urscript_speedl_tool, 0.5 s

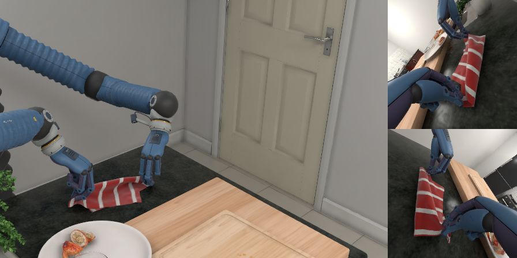R -296 811 1219, -3 100 1, 98 4 -19, 0, tips 15 32 144, 24 46 143, 6 45 142, -9 34 61. L -106 843 1357, -1 100 -7, 19 7 98, 0, tips 15 -34 144, 24 -46 142, 7 -46 142, -9 -34 61. Camera 1777, 1 44 90, 100 -3 0

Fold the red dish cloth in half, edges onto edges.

speedl(in_tool([0.000, 0.000, 0.000, 0.00, 0.00, 0.00]), a=5) # right
rq_move(254) # right
set_thumb([0.000, 0.000, 0.000]) # right
set_index([0.000, 0.000, 0.000]) # right
set_middle([0.000, 0.000, 0.000]) # right
set_ring([0.000, 0.000, 0.000]) # right
speedl(in_tool([0.015, -0.037, -0.079, -0.04, 0.01, 0.14]), a=5) # left
rq_move(172) # left
set_thumb([0.000, 0.021, -0.001]) # left
set_index([-0.002, -0.028, 0.000]) # left
set_middle([-0.002, -0.030, -0.001]) # left
set_ring([0.000, 0.004, 0.013]) # left
